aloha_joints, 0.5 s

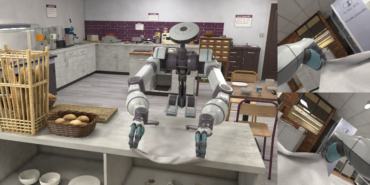R joints 102 13 -81 36 -15 -22 95, 1183 -124 973, 71 1 -70, 70 1 71, 0, tips 22 55 150, 30 68 153, 6 69 153. L joints 99 17 -71 37 -17 -18 88, 1184 198 971, 72 0 -70, -70 1 -72, 0, tips 21 -54 151, 30 -69 154, 6 -67 152. Torso joints 439. Camera 2397 190 1599, -94 -23 -27, -24 97 1
[1.722, 0.298, -1.233, 0.639, -0.304, -0.306, 1.530, 0.00, 0.021, -0.054, 0.151, 0.030, -0.069, 0.154, 0.006, -0.067, 0.152, 1.775, 0.230, -1.406, 0.634, -0.264, -0.387, 1.652, 0.00, 0.022, 0.055, 0.150, 0.030, 0.068, 0.153, 0.006, 0.069, 0.153, 0.439]

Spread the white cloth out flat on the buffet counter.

[1.702, 0.274, -1.188, 0.592, -0.388, -0.279, 1.569, 0.29, 0.021, -0.025, 0.154, 0.030, -0.089, 0.155, 0.006, -0.087, 0.154, 1.756, 0.209, -1.380, 0.593, -0.332, -0.366, 1.692, 0.00, 0.023, 0.064, 0.147, 0.029, 0.061, 0.150, 0.006, 0.066, 0.152, 0.439]
